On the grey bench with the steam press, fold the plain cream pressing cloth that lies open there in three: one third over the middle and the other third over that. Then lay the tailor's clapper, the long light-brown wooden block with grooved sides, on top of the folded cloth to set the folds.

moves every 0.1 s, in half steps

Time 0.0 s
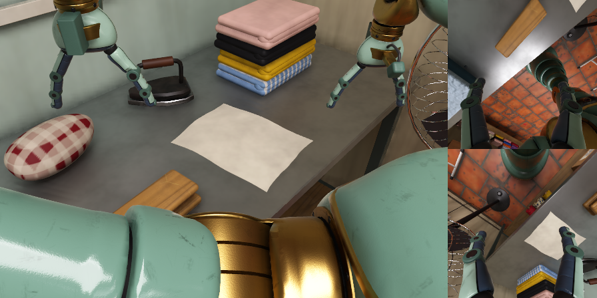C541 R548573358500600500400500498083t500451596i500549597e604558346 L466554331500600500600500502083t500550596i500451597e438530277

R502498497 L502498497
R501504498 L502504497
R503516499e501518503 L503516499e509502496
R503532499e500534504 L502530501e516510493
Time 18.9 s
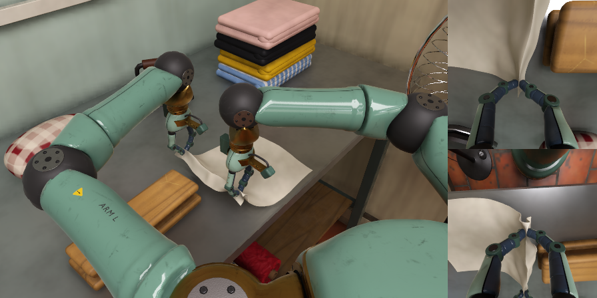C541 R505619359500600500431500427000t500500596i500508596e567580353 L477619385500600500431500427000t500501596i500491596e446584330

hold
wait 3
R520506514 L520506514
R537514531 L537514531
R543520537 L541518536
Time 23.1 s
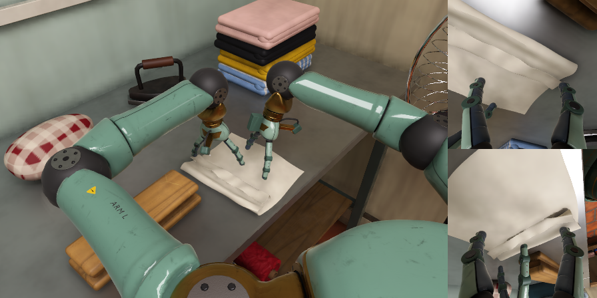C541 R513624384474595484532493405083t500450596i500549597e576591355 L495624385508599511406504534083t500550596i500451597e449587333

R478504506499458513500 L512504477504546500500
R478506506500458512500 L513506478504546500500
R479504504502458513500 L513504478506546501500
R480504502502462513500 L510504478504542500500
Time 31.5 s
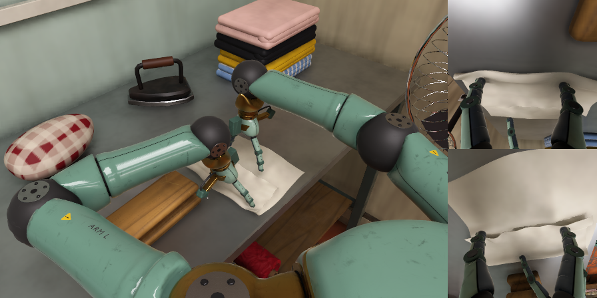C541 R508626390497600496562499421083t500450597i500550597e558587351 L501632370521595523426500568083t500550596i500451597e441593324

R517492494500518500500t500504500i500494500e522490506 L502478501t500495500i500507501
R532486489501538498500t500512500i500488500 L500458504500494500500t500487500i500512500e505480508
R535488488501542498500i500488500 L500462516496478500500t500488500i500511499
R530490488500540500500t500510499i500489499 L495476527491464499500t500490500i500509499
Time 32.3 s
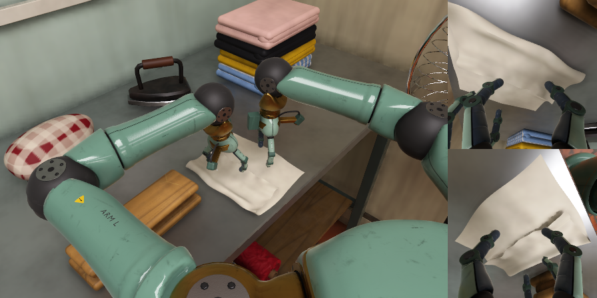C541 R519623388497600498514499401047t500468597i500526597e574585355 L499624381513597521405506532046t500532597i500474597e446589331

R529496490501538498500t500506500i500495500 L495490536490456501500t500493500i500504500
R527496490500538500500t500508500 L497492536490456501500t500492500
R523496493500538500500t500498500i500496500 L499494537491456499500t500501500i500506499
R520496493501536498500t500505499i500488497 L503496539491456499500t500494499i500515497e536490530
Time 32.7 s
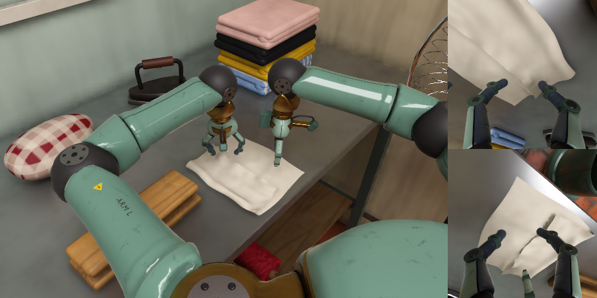C541 R524623386498600499485499401036t500475597i500522597e580585355 L498622389506598516400507498035t500525597i500478597e452588337

R518498492501534498500t500504499i500496499 L507498539491456499500t500496499i500504499
R518500492500532500500t500511498i500491497e517496499 L509498540491456499500t500489498i500509498
R517500494500532500500t500502500i500506501 L512500539490454501500t500500501i500493501
R516500493499532497500t500499501 L514502539490454501500t500502501
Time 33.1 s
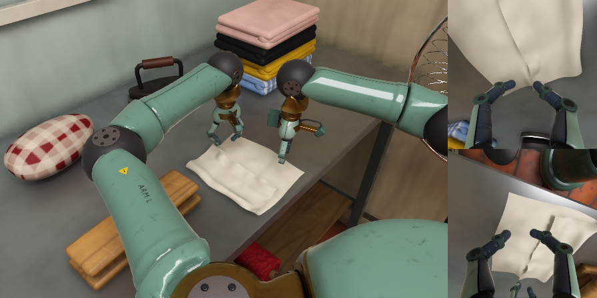C541 R528623385498600500463500407022t500481595i500514595e584584355 L499622398503599511405506468020t500518595i500487595e462586343

R516500493499532497500i500507502 L513504540491456499500
R513500494500532500500 L513502540491456499500i500496501
R513500494500532500500 L514502539491456499500
R513500494501530498500 L514502536491460499500
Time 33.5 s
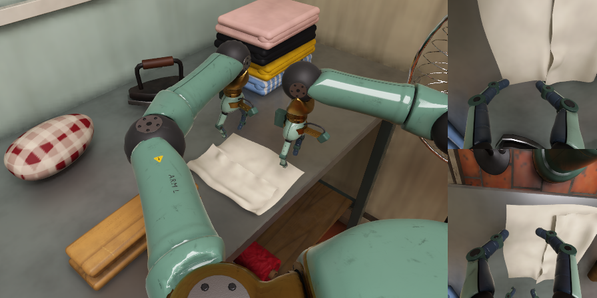C541 R531623384500600500439500421031t500478597i500521597e587584355 L502623408500600502425502434031t500521597i500479597e475586350

R509500496501518498500 L507500520495474501500
R504498498500506500500 L502498504
R499498497
hold
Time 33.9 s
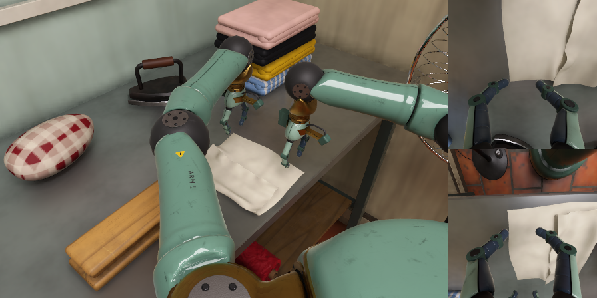C541 R532623384500600500432500426031t500478597i500521597e588584355 L503624411500600500433500426031t500521597i500479597e482585351

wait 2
L499498495
hold
L500498493
hold
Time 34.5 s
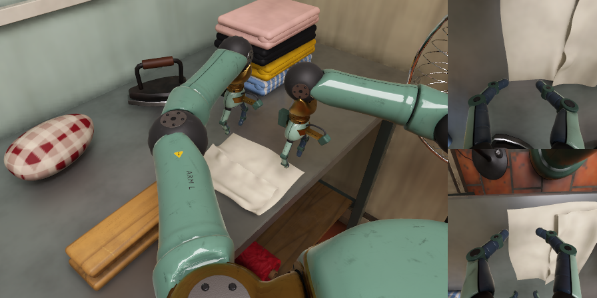C541 R532623384500600500433500426031t500478597i500521597e588584355 L503624411500600500433500426031t500521597i500479597e481585351

hold
hold
R498516499 L501514494
R498532499 L501530494501500498500
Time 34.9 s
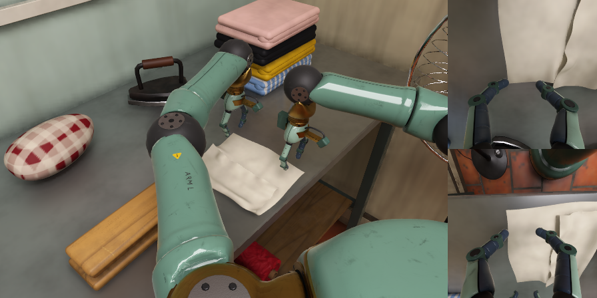C541 R531626384500600500433500426031t500478597i500521597e588585355 L503626411500600500433500426031t500521597i500479597e481586351

R500534500 L501534494
R501530498 L501530494
R501522498 L501520494
R501512498 L501510494
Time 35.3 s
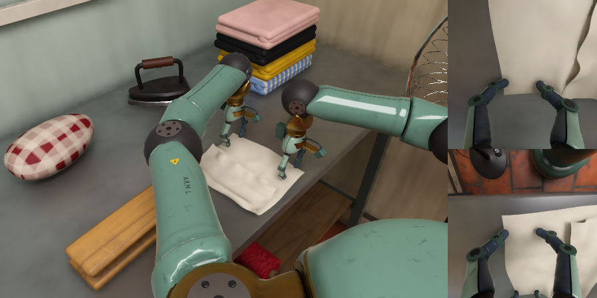C541 R531632384500600500433500426031t500478597i500521597e588589355 L503632410500600500433500426031t500521597i500479597e479590351

L500504496
hold
hold
Rt500505500i500495500 Lt500495500i500505500
hold
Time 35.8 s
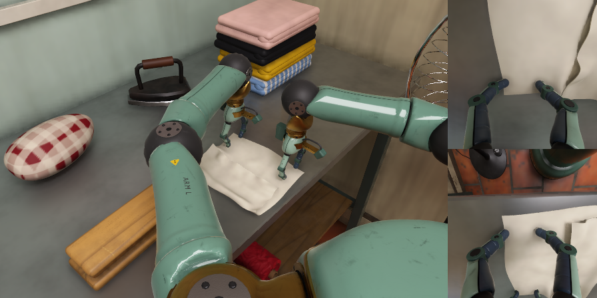C541 R531632384500600500433500426031t500479597i500520597e587589355 L503632410500600500433501426030t500521596i500479597e479590351

Rt500505500 Lt500495500
Rt500505500i500496500 Lt500495500i500505500
Rt500505500i500496500 Lt500495500i500505500
Rt500505500i500496500 Lt500495500i500505500
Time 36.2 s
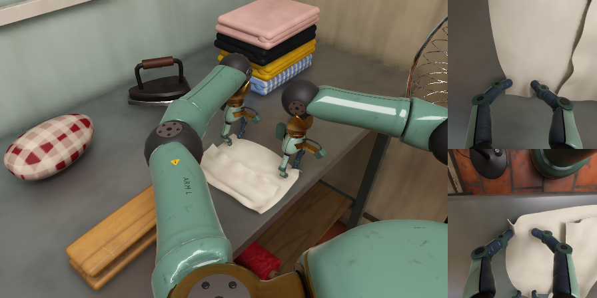C541 R531632384500600500433501426019t500485596i500515596e587589355 L503632410500600500433500426020t500515596i500484597e479590351

Rt500505500i500496500 Lt500495500i500505500
Rt500505500i500496500 Lt500495500i500505500
Rt500505500i500496500 Lt500495500i500505500
Rt500505500i500498500 Lt500495500i500501500
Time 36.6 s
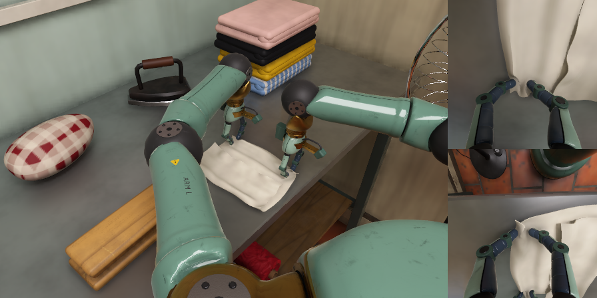C541 R531632384500600500433500426010t500491596i500512597e587589355 L503632410500600500433500426011t500510597i500488597e479590351

R502504497t500505500i500501500 Lt500495500i500499500
Rt500505500 Lt500495500
Rt500505500 Lt500495500
Rt500504500 Lt500495500
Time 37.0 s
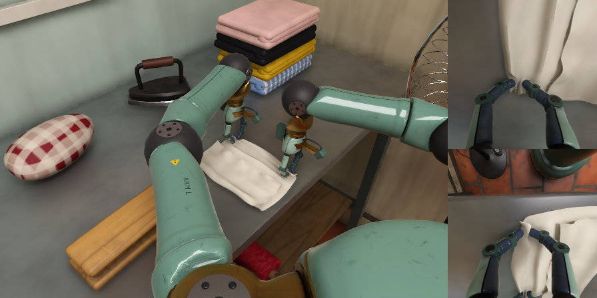C541 R531632384500600500433500426005t500496596i500512596e588589355 L503632410500600500433500426007t500505596i500487597e479590351

Rt500504501 Lt500495500
Rt500504501 Lt500495500
Rt500503501 Lt500498500i500502500
Rt500503498i500492498 Lt500495497i500511497
Rt500507495i500483494 Lt500490493i500518492
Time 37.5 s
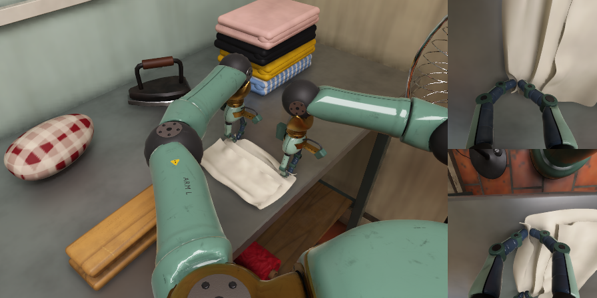C541 R532632384500600500432500426000t500502596i500512596e588589355 L503632410500600500433501426000t500500596i500488596e479590351

Rt500511492i500478490 Lt500488492i500521490
hold
hold
R499490495 L497490494
R493478491 L494478490
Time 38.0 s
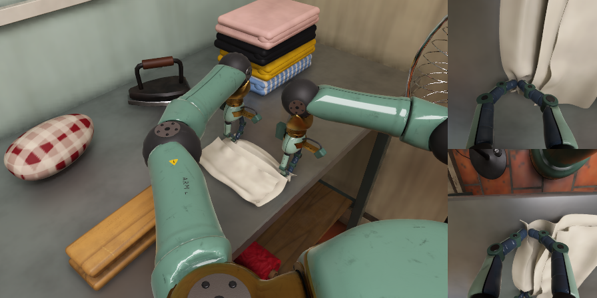C541 R531631384500600500433500426000t500501596i500511596e587589355 L503631410500600500433500426000t500500596i500489596e479590351

R488470486e494478499 L490468485
R486466480 L484466479
R481470477 L479472476
R479478476 L478480475e473488491
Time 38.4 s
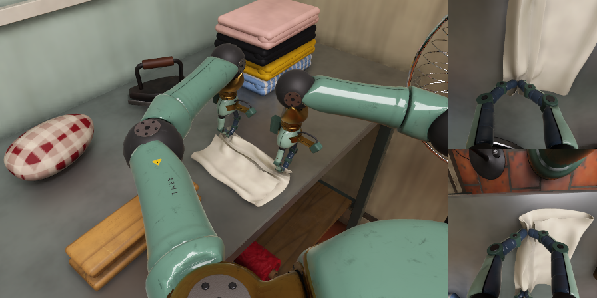C541 R527625380500600500433500426000t500501596i500511596e586584355 L499625406500600500433500426000t500500596i500489596e473587349

R487490483 L487488483
L496494491
R501498498
hold
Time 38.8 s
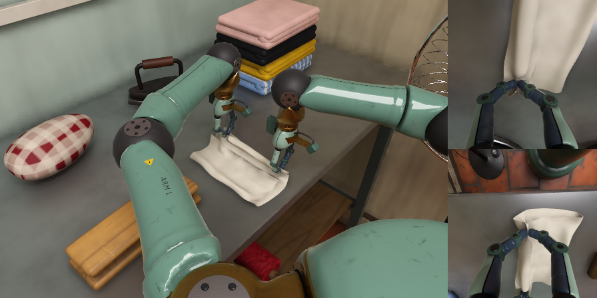C541 R526624379500600500433500426000t500501596i500511596e584584355 L498624404500600500433500426000t500500596i500489596e469586347

hold
hold
L503500499
hold
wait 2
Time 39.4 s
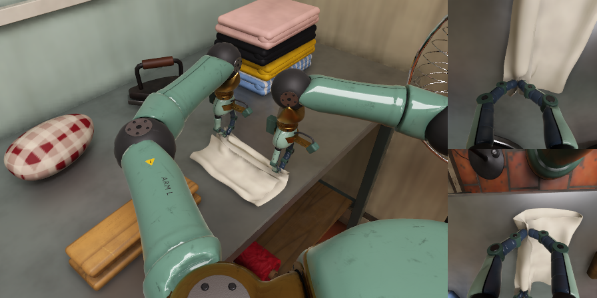C541 R526624379500600500433500426000t500501596i500511596e584584355 L498624405500600500433500426000t500500596i500489596e470586348

R500496496 L499486495
R497492494 L494476490
R494492490 L489476484
R493494489 L485484482
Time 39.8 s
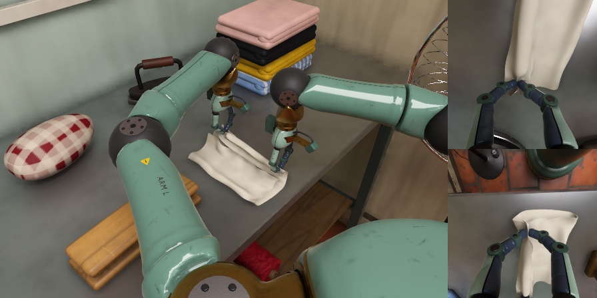C541 R525623378500600500433500426000t500501596i500511596e584583355 L496620403500600500433501426000t500500596i500489596e468584346

L491492488
hold
L502498497
hold
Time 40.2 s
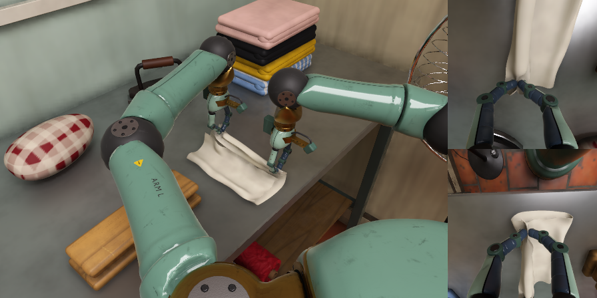C541 R524622377500600500433500426000t500501596i500511596e583583355 L495620402500600500433500426000t500500596i500489596e466584346

hold
hold
hold
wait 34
R499510495 L501518498
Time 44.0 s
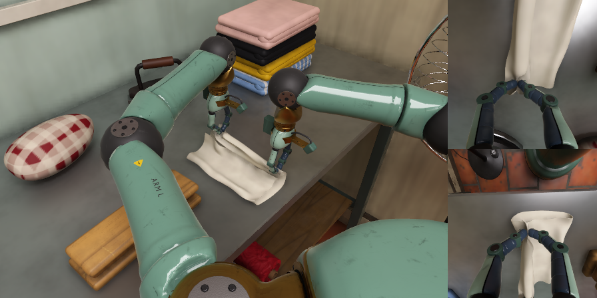C541 R524623377500600500432500426000t500501596i500511596e583583355 L495620402500600500433501426000t500500596i500489596e466584346

R494520490 L500536496
R491526488 L497538494
R491526488 L493532491
R491522488 L494524490
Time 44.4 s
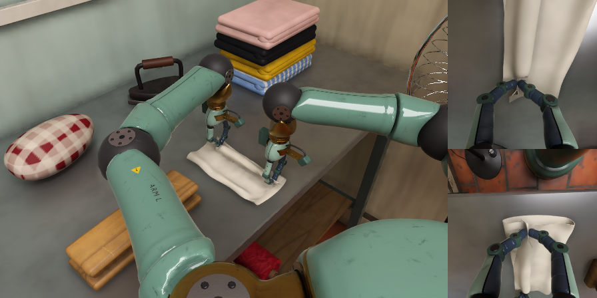C541 R522629375500600500433500426000t500501596i500511596e582586355 L494628401500600500433500426000t500500596i500489596e464588345

R493516489 L494518490
R497508494 L497510494
L500502496
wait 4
R500496496t500510494i500482492 L500496496t500493496i500515494
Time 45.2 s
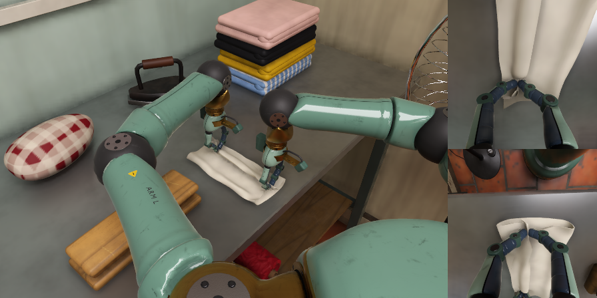C541 R521630374500600500433500426000t500501596i500511596e581587355 L493630400500600500433500426000t500499596i500489596e463590344

R499494495t500499498i500491497 L499494495t500514505i500496503
R497486494t500487500i500501500 L495486492t500538504i500470503
R496478491t500484501i500506501 L494478490500502500500t500546500i500461500
R498472487501500503500t500485501i500508501 L499470490500508500500t500535496
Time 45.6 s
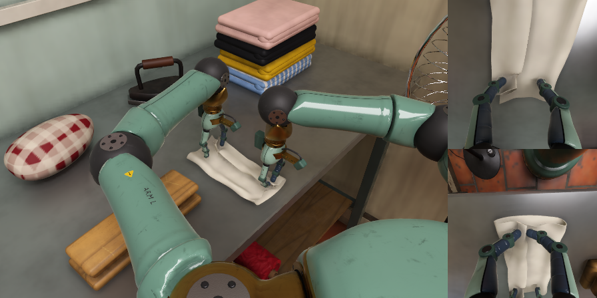C541 R520628374500600500432500426005t500494596i500509596e581586355 L492629399500600500433500426037t500523601i500475601e461589343

R501470487502500504500t500493501 L503466490500516500500t500518496i500483496
R506478490506500506500t500498500 L511476493500530500500
R510488492508500507500i500501500 L517486494500540500500e510490506
R514494492508500510500 L521492496500544500500e514490508
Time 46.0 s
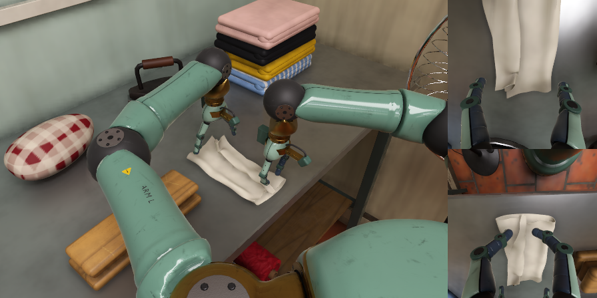C541 R521623371496600504432500426022t500483597i500516597e584584355 L494623398501600500418501442083t500550597i500451597e462586343

R514496492508500510500 L521494496500546500500
R514496492509500508500 L521494496500546500500
R514496492508500507500 L522494494500546500500
R513496494508500507500 L524496495502546501500
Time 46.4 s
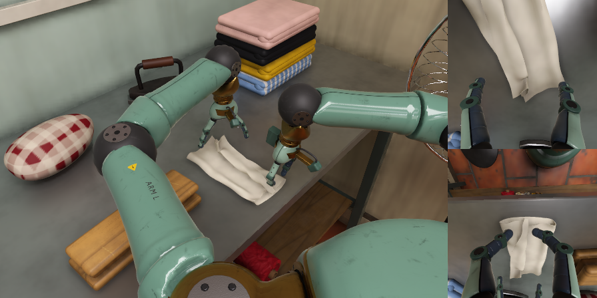C541 R523623370490599510433501426022t500483596i500516597e590584354 L498622397501600500403501474083t500550597i500451597e464586344

R514498496508500507500 L524498495502544501500
R513498498508500507500 L522500494500544500500
R513500498506500506500 L522500494500546500500
R512500500504500505500 L522500494500546500500
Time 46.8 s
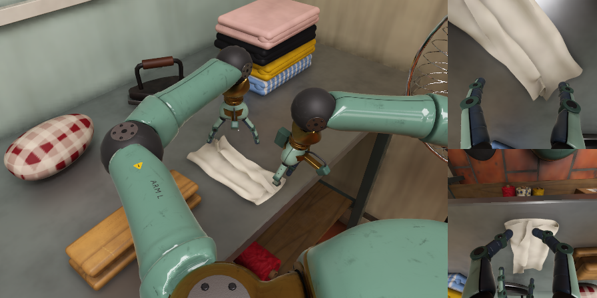C541 R526623370485598516432502426022t500483596i500516597e594585354 L503622397500600500400500509083t500550597i500451597e466586346

R511500502504500505500 L523502493500544500500
R511500502504500505500 L523502493500544500500
R512500503504500505500 L522502494500546500500e513496505
R512500503505500503500 L520504493502546501500
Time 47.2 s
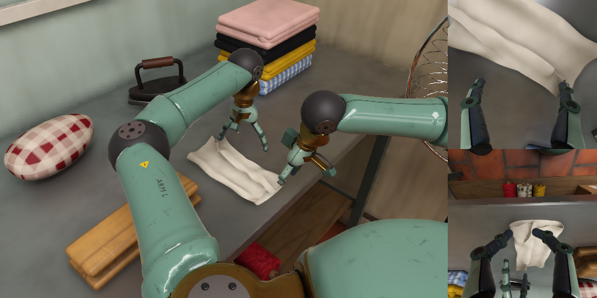C541 R528623371482597518432501426022t500483596i500516597e598586353 L507623396501600500408501538083t500550597i500451597e468586347

R511500502505500503500e514498496 L521504492502544501500
R511500502504500505500 L523504493500544500500
R511500502504500505500 L522504494500542500500
R506500501 L514502496500526500500
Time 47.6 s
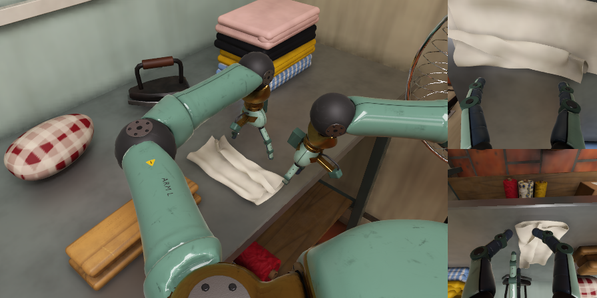C541 R530623372479595522432502426022t500483596i500516597e601586352 L512624395500600500429500570083t500550597i500451597e470587348

L505498496
hold
L499498497500500500500
hold
R498500499t500505500i500496500 L499500497499500502500
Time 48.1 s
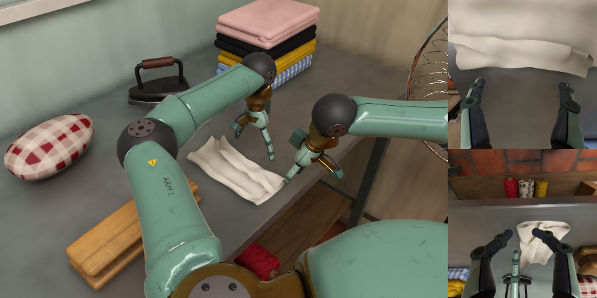C541 R530623372479595522432502426022t500484596i500516597e602586352 L513624395500600500432500573083t500550597i500451597e471587348

R490508506 L495502501495504509500
R480516514t500505500i500495500 L490506506492508514500
R476520516t500505500i500495500 L488510509490508517500
R475520515502500501500t500505500i500495500 L488510509490508517500
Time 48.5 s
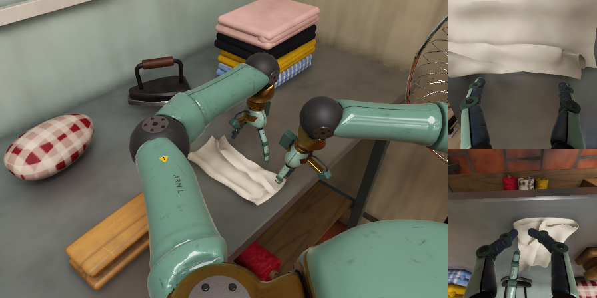C541 R526627375479595522432502426009t500490597i500511597e598588353 L510626397489599494436498577083t500550597i500451597e475586350

R482520510t500505500i500495500 L491508504491508515500
R491520504t500505500i500495500 L496508500493508517500
R497516501t500505500i500495500 L499510497495506513500
R501510498t500505500i500495500 L499510497496504507500
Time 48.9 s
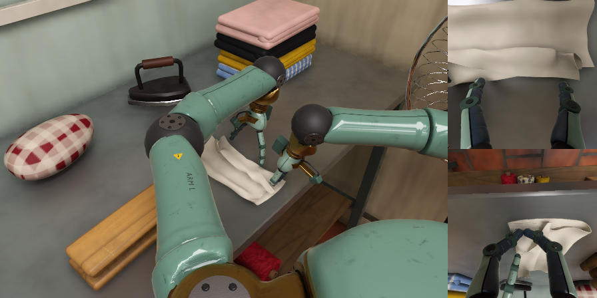C541 R524631377478595522432502426000t500496597i500506597e595590354 L509628397479597489440496580083t500550597i500451597e480587351

R501506498t500505500i500495500 L499510497
Rt500506500i500495500 L499510497
Rt500502499i500494499 L498508496
R499506497i500493499 L495504492
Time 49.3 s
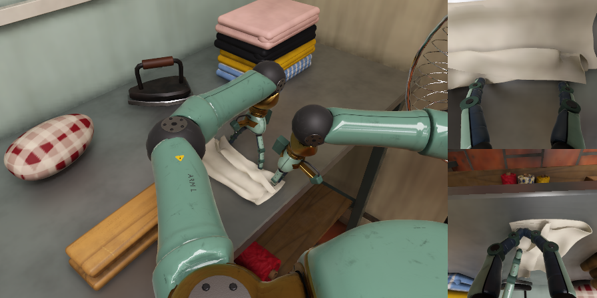C541 R524631377478595523432502426000t500498598i500504598e595590354 L509631397478597489441496580083t500550597i500451597e480588351

Rt500507496i500492496 L492500490
R501506498t500513493i500485491 L492500490
Rt500518490i500479486
Rt500518490i500479486
hold
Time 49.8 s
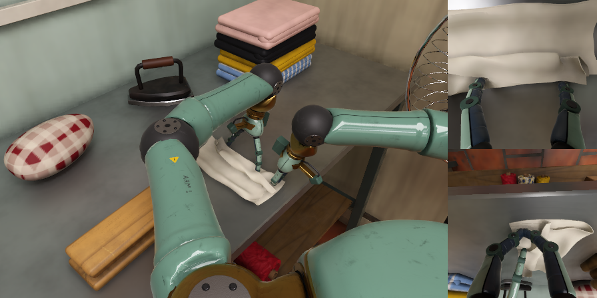C541 R524631377478595523432502427000t500498597i500503597e595591354 L508631396478597489440496580083t500550597i500451597e478588351

hold
hold
hold
L498496496
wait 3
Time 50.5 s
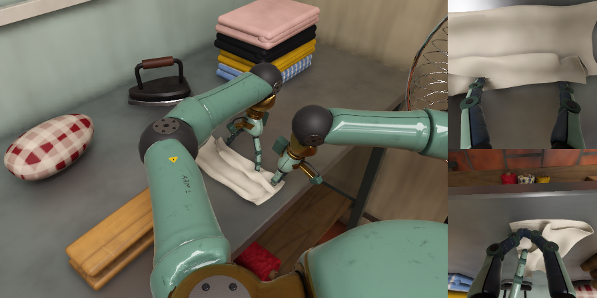C541 R524631377478595523432502427000t500498597i500503597e595591354 L507631396478597489440496580083t500550597i500451597e478588350

L499502497497500498500
L496502495495502497500
L495500492
L493496491
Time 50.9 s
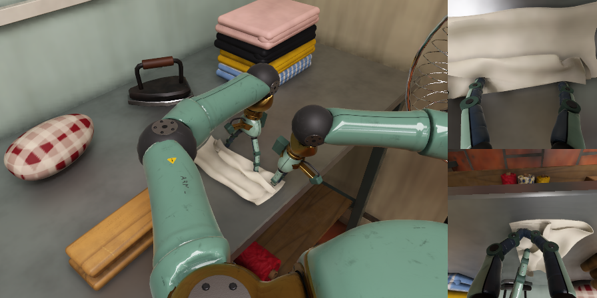C541 R524631377478595523432502427000t500498597i500503597e595591354 L507631395480597486441499581083t500550597i500451597e477589350

L492492490502498501500
L490490489503498502500
L491486488505496503500
L489484487505496503500
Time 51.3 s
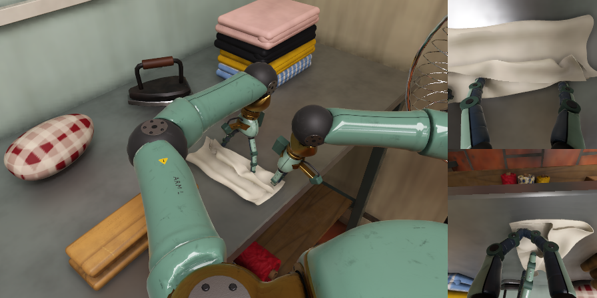C541 R524631377478595523432502427000t500498597i500503597e595591354 L505629393478597489439496579083t500550597i500451597e474588349

L486486485503494502500
L485490482504492500500
L483494481505490496500
L481498482507490492500e466494482
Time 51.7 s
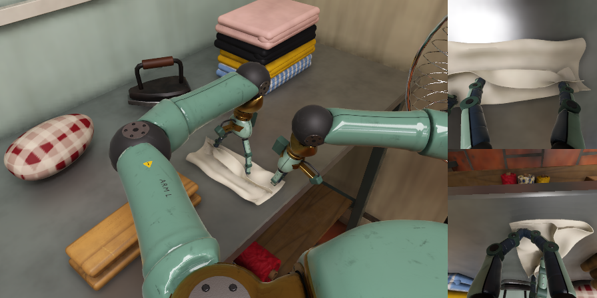C541 R524631377478595523432502427000t500498597i500503597e595591354 L501627390480598491434494575083t500550597i500451597e468587347

L481504482509490489500e463500480
L482506480507490488500
L483508481505492487500
L482510483505492487500
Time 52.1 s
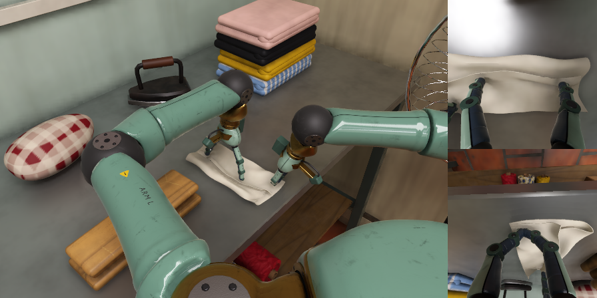C541 R524631377478595523432502427000t500498597i500503597e595590354 L497629386490599495429496570083t500550597i500451597e459588342

L482506483505494487500
L483498481507494488500
L485480482506496490500
L488464486504496493500
